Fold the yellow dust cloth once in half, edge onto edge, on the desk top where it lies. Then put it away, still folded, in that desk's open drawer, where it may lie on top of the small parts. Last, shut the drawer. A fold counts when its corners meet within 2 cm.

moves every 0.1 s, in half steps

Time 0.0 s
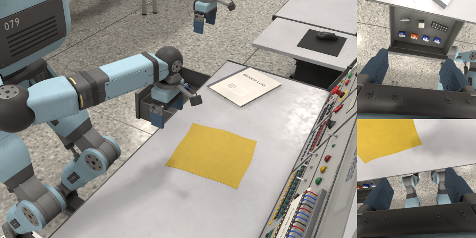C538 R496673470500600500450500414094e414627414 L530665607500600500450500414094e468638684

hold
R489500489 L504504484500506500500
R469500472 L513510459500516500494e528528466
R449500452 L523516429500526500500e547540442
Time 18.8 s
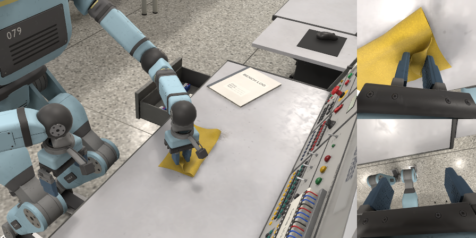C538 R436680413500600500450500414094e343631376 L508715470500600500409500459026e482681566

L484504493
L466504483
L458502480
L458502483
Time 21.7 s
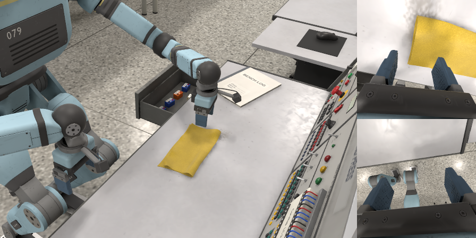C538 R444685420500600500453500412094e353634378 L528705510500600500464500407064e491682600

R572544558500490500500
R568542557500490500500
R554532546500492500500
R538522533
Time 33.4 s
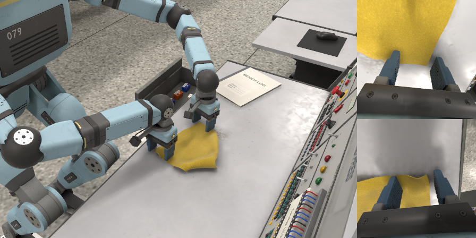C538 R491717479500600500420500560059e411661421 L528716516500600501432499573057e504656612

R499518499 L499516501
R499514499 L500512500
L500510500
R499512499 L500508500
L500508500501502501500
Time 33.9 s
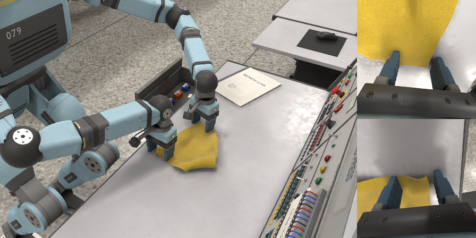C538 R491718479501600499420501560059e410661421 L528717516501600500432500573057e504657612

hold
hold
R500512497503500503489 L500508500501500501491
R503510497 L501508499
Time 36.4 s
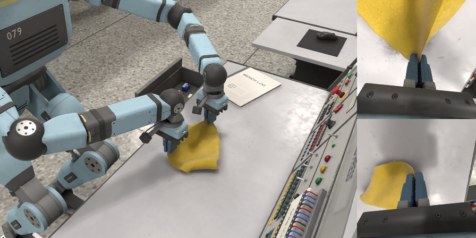C538 R500706473500600500419500558003e414654421 L533705512500600500428500569003e505652608

R513412496499494501500 L500412511500486500500e511458514
R510406499499496501500 L493406513500486500500
R503402503500496500500 L487404515501486501500
R496404504500494500500 L483406520501486501500
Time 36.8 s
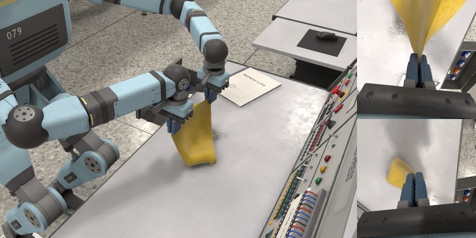C538 R502685473500600500417500555003e417643420 L532685515500600500421500561003e507644611

R491410506501494501500 L479408521500488500500
R489416508501496501500 L476416524500488500500
R487424510500496500500 L474424522500488500500
R489434508499496501500 L477436520501490501500e503470517
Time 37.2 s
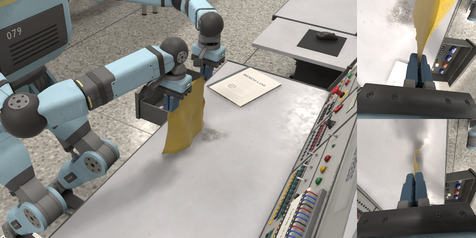C538 R499666475500600501415500552003e418634418 L526666519500600500415501553003e508637616

R490448507 L483450517501492501500
R493472504 L491472511
L499492504
R501502499500500500500
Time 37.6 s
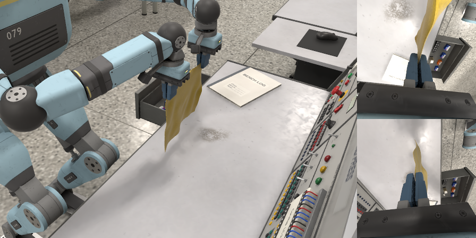C538 R498658476499600500414499551003e418630418 L524658522500600500414500550003e508634618

hold
hold
hold
R500502497
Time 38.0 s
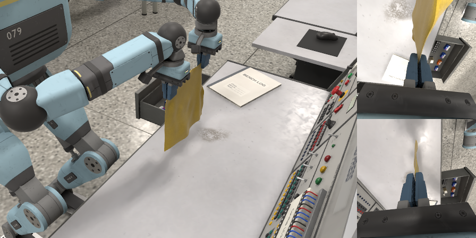C538 R498659476499600500414499551003e418630419 L524658522500600500414500550003e508634618

hold
hold
hold
hold
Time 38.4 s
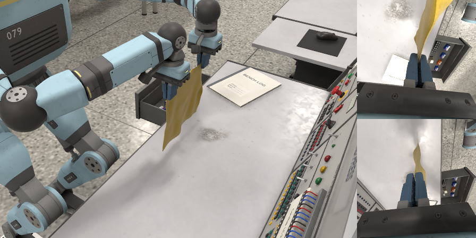C538 R498659476499600500414499551003e418630419 L524658521500600500414500550003e508634618

hold
hold
hold
hold
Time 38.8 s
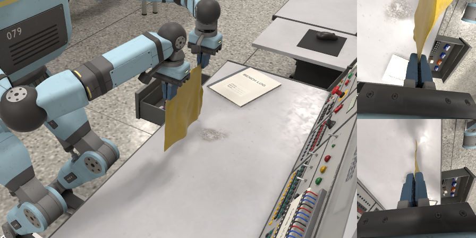C538 R498659476499600500414499551003e418630419 L524658521500600500414500550003e508634618

hold
hold
hold
hold
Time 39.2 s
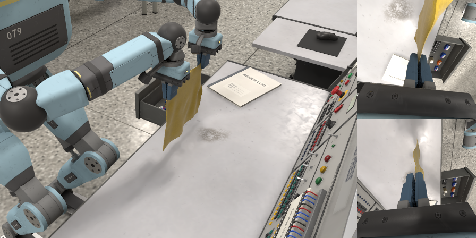C538 R498659476499600500414499551003e418630419 L524658521500600500414500550003e508634618

hold
hold
hold
hold
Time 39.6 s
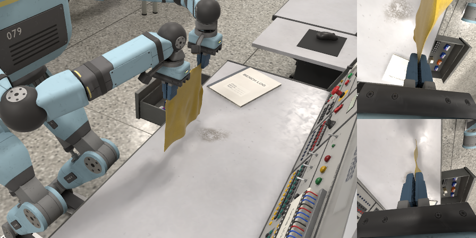C538 R498659476499600500414499551003e418630419 L524658521500600500414500550003e508634618

hold
hold
hold
hold
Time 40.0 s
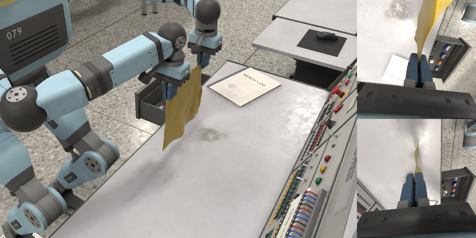C538 R498659476499600500414499551003e418630419 L524658521500600500414500550003e508634618

hold
hold
hold
R503526497500498500500 L506526497
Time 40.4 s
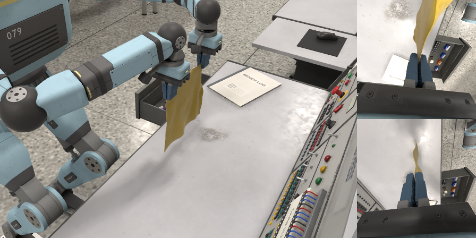C538 R498659476499600500414499551003e418630419 L524658521500600500414500550003e508634618

R510552496499498499500 L511550492
R520562489 L521562487
R528558483500500500500 L530558485
R534552480 L534552480
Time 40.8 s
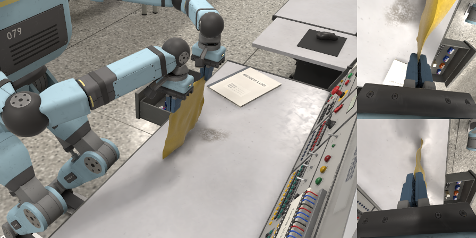C538 R502670474500600500413500550003e418635420 L528670519499600500414499550003e508638616

R538548476 L538548476
R540550475 L541548476
R541550476 L541550476
R541548476 L541548476
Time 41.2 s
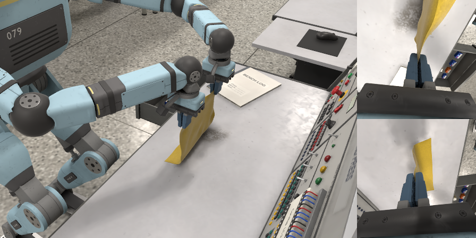C538 R510680469500600500413499550003e421638425 L537680514499600500414499550003e508642609

R541546476 L541546476e499508467
R540548475 L541548476
R538548476 L540546478
R535542479 L535542479
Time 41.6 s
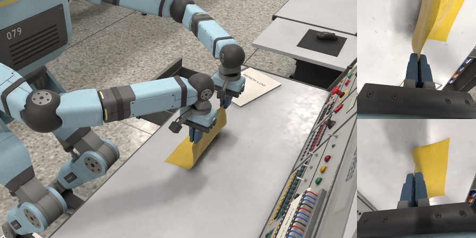C538 R519690464499600500413499550003e425641432 L545690509499600500414499550003e508645601

R530532482 L530534485
R517520489 L517520492
hold
hold
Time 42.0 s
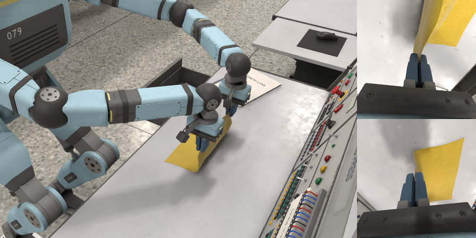C538 R523695461500600500413500550003e427642436 L549695506499600500414499550003e507646597

hold
hold
hold
R500500500
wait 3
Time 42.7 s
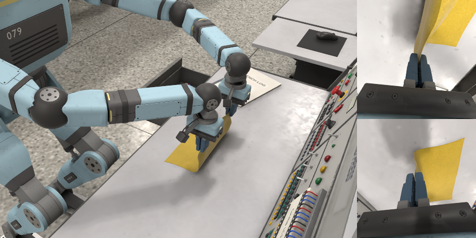C538 R523695462500600500413500550003e427642436 L549695507500600500414500550003e507646597

R489502506 L487502507
R474504511 L474504514500498500500
R467510515500498500500 L466508517
R466516514e480522474 L465514518
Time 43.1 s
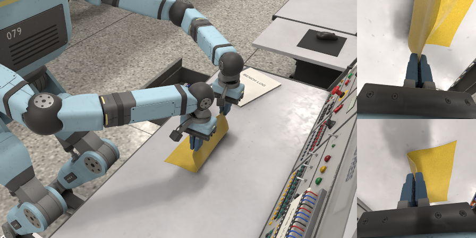C538 R518696464500600500413500549003e424644432 L544696509500600500413500550003e507648602

R467524515 L465524518
R469530514 L466532517
R470536513 L470538515500498500500
R474540511500498500500 L473542513
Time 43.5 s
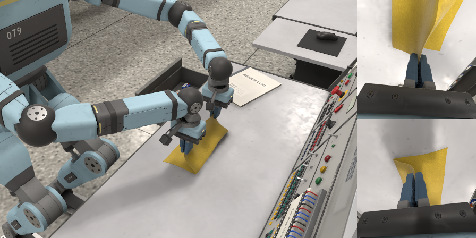C538 R511703467500600500413500549003e420649428 L537703513500600500413500549003e506651607

R482546510 L480544511
R486546506 L484546510e496514507
R490542504 L489542506500498500500
R493538501500498500500 L493536504
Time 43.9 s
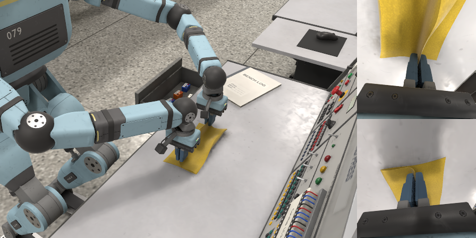C538 R508713469500600500412500548003e418654427 L533713514500600500412500548003e504655610

R497522500 L497522503
L500508500
hold
hold
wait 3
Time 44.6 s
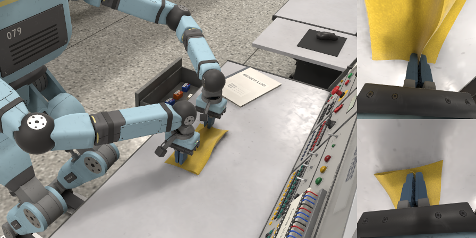C538 R508715469500600500412500548003e418655428 L533715514500600500412500548003e504656610

hold
R492500503500500500522 L493500504501500501522
R484500507500500500540 L486500508501500501540
R482500510500500500540 L483500511501500499540
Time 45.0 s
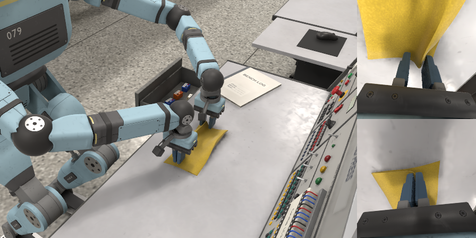C538 R506715470500600500412500548003e417656426 L531714516500600500412500548035e504657611

R480500514500500500540 L480498511500500500540
R482496510500500500540 L482496510
R486488508500500500540 L484490507500500500500
R491464506500500500540 L490466504
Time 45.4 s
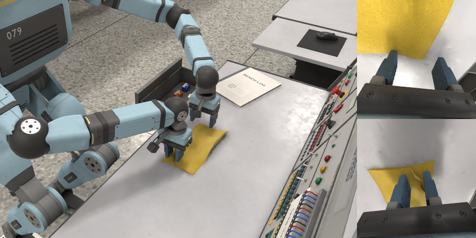C538 R502713472501600500412501548037e415656424 L527713518500600500412500548064e503656614

R493442501501498501539 L494444503500496500500
R486434491501490501500 L500450497500480500500
R476440481499478501505 L507470490500460500500
R466462469499460501500 L507486487500446500500e503496486
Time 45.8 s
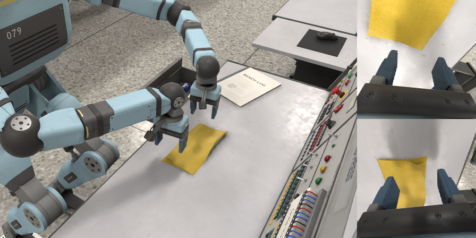C538 R498699469500600500407500536070e414650418 L528703516500600500404500529064e504654614

R458482460500444500504 L509496489500438500500
R451492453500436500500 L507500490500434500500
R449494449500434500505 L509502489500434500500
R449496449501434501500 L510504487500434500500
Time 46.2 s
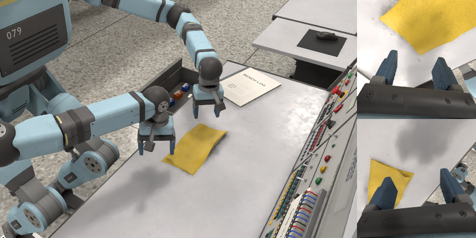C538 R488697459501600500401501488079e404646407 L530703514500600500402500479064e504655611

R451496450500434503504 L510504487500434500500
R451496450499436501500 L510504487500436500500e499506484
R448496450500436500505 L510506487500436500500
R448498450501434501500 L510504487500436500500
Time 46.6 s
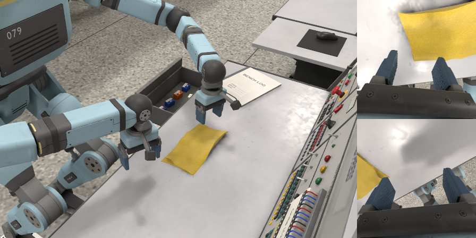C538 R476696447501600500418500442088e393643396 L532704511500600500424500435064e504657608

R449496449501434501504 L509504489501440499500
R452496452500436500500 L507504490501452499500
R454496456500442500500 L506502494499468499500
R463496466499454501500 L503500497499484499500
